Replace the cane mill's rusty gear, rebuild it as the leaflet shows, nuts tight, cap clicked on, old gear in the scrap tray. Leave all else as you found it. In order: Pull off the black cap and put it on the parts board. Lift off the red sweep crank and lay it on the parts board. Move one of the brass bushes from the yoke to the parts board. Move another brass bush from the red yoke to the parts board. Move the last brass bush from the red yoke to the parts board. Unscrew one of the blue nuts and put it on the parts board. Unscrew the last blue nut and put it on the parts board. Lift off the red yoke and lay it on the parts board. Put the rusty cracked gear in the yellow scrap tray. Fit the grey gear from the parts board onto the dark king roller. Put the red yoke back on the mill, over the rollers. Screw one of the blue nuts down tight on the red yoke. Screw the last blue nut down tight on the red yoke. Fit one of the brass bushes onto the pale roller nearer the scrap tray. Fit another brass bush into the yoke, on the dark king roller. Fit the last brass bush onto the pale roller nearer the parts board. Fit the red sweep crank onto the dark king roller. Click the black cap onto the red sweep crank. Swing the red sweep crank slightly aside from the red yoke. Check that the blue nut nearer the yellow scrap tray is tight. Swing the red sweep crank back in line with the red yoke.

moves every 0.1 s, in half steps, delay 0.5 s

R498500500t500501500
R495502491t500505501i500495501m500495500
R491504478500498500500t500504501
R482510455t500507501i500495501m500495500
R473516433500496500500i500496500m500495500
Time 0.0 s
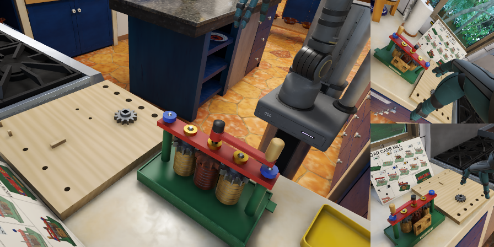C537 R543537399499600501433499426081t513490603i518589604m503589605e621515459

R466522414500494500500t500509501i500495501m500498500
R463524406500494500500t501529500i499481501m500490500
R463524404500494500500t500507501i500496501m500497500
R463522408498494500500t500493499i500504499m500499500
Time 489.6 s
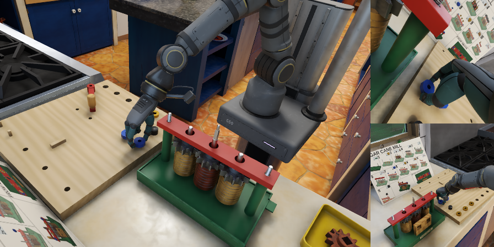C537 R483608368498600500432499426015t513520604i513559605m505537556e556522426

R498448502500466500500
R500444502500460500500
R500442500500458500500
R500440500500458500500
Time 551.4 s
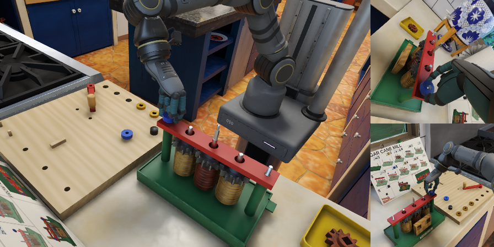C537 R500578358499600499554499416011t504523604i518557605m505537562e546528424

Rt490501500i511499500
Rt485506500i514495500
Rt486508500i512493500
Rt494509499i505492499
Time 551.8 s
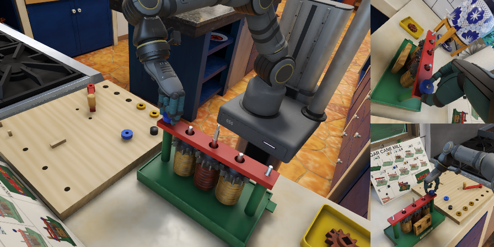C537 R500578358499600499554499416017t511519605i513560605m505537562e546528424

Rt504511500i498490498
Rt510513500i494487497
Rt511508500i493489497
hold
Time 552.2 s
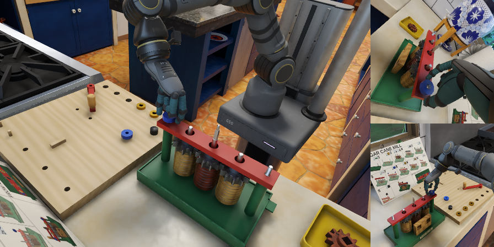C537 R500578358499600499554499416016t499519605i525559605m505537562e546528424

Rt510505500i493491497
Rt511506499i493491497
Rt512506498i493491496
Rt513506498i493491496
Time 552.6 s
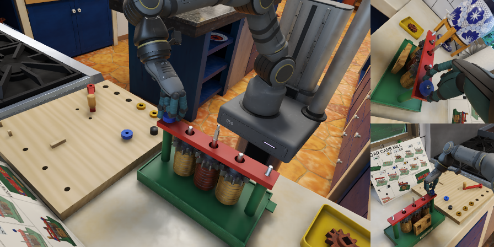C537 R500578358499600499554499416004t499528605i527552605m505537562e546528424

Rt513507498i493491496
Rt514507498i494490497
hold
Rt510507498i498490497
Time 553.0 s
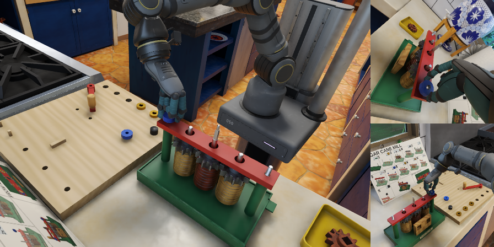C537 R500578358499600499554499416006t500527604i523554605m505537562e546528424

Rt509501500i499496499
Rt508492502i499504500
Rt508489502i499507500
Rt507492501
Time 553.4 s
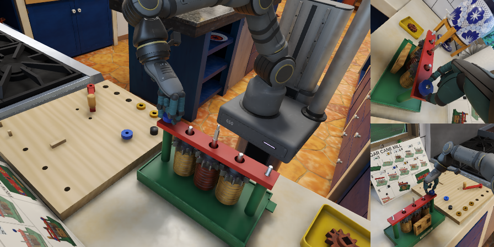C537 R500578357499600499554499416007t503527603i515556605m505537562e545528424

hold
hold
hold
hold
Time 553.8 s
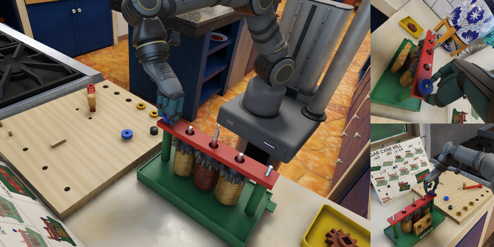C537 R499578358499600499554499416014t508522604i513558605m505537562e545528424

Rt501500500m500499501
hold
Rt501502500
Rt500505500i500496500
Rt500505500
Rt500504500
Rt500499500i500496500
Rt500501500i501500500
Rt501506499i501496500m500500499
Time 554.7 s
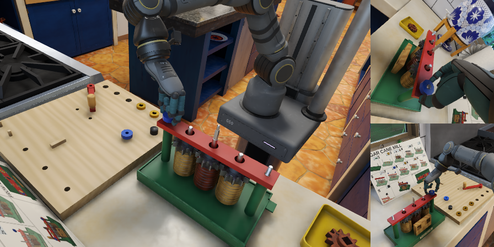C537 R500578358499600499554499416020t512517604i512563605m505537563e546528424

Rt501506499i501497500m500500497
Ri500496499
Rt500506499i500495499m500500497
Rm500500497
hold
Rt501506499m500500498
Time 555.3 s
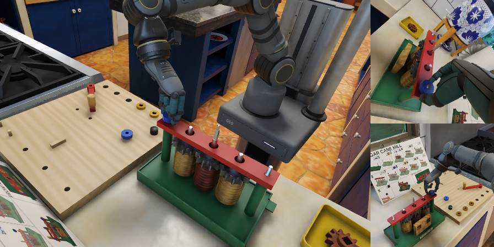C537 R500578358499600499554499416015t513520604i513559605m505536562e546528424

Ri501495499m500500498
Rt501507499
Ri501494499m500501498
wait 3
Rm500500499
Rt501508498
